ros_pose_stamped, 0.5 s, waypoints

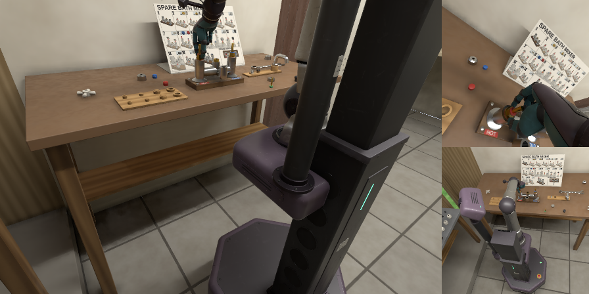R 521 50 961, 0 0 -100, 99 -16 0, 12, tips 13 28 124, 19 64 125, 7 45 70, -10 41 62, -22 41 56. Base. Camera -298 524 1151, 69 -50 -53, -56 -83 5
pose: {position: {x: 0.5212, y: 0.0500, z: 0.9611}, orientation: {x: 0.763, y: 0.646, z: -0.002, w: 0.001}}
gripper: {position: 0.0118}
thumb: {thumb_x: 0.0128, thumb_y: 0.0277, thumb_z: 0.1236}
index: {index_x: 0.0191, index_y: 0.0644, index_z: 0.1251}
middle: {middle_x: 0.0067, middle_y: 0.0446, middle_z: 0.0701}
ring: {ring_x: -0.0098, ring_y: 0.0414, ring_z: 0.0622}
little: {little_x: -0.0220, little_y: 0.0407, little_z: 0.0561}
base: {forward: 0.0000, left: 0.0000, turn_left: 0.000}

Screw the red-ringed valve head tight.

pose: {position: {x: 0.5213, y: 0.0500, z: 0.9611}, orientation: {x: 0.763, y: 0.646, z: -0.002, w: 0.001}}
gripper: {position: 0.0000}
thumb: {thumb_x: 0.0107, thumb_y: 0.0449, thumb_z: 0.1222}
index: {index_x: 0.0230, index_y: 0.0467, index_z: 0.1217}
middle: {middle_x: 0.0066, middle_y: 0.0446, middle_z: 0.0696}
ring: {ring_x: -0.0099, ring_y: 0.0414, ring_z: 0.0624}
little: {little_x: -0.0216, little_y: 0.0408, little_z: 0.0556}
base: {forward: 0.0000, left: 0.0001, turn_left: 0.000}
